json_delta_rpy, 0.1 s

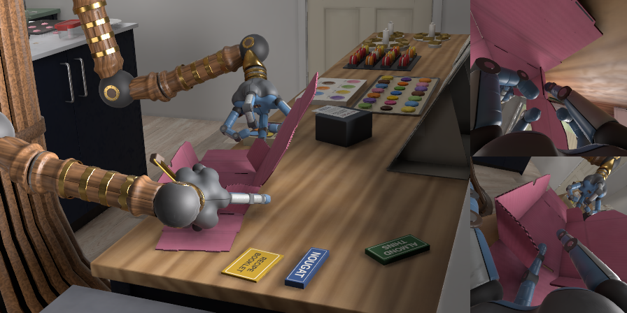R 633 -130 840, -23 91 -33, 97 25 0, 195, tips 0 -149 154, 32 6 190, -9 124 172, -20 0 187. L 644 156 860, 28 -63 -72, 0 75 -66, 16, tips 0 0 179, 35 0 132, 0 -35 132, -34 0 132. Base. Camera 1238 -1339 1411, -38 86 -34, 92 39 -5

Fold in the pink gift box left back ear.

{"left": {"grip": 0.07}}
